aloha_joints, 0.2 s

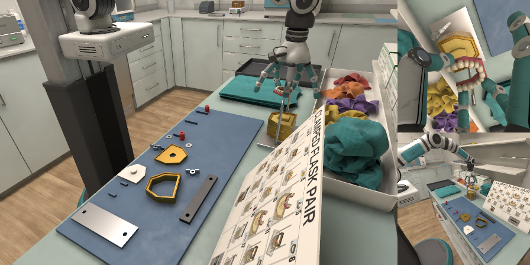R joints -1 57 63 0 61 -93, 743 7 190, -3 0 -100, -6 100 0, 55, tips 0 -35 147, 89 -29 145, 22 30 146, -21 28 147, -90 -29 145. Torso joints 730. Base. Camera 739 -759 496, -31 78 -54, 94 35 -4
[-0.010, 0.996, 1.097, -0.003, 1.072, -1.622, 0.35, 0.000, -0.035, 0.147, 0.089, -0.029, 0.145, 0.022, 0.030, 0.146, -0.021, 0.028, 0.147, -0.090, -0.029, 0.145, 0.730, 0.000, 0.000, 0.000]

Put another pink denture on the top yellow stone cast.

[-0.009, 1.090, 1.017, -0.005, 1.055, -1.670, 0.25, 0.000, -0.025, 0.143, 0.089, -0.029, 0.145, 0.019, 0.023, 0.143, -0.018, 0.020, 0.144, -0.090, -0.029, 0.145, 0.730, 0.000, 0.000, 0.000]
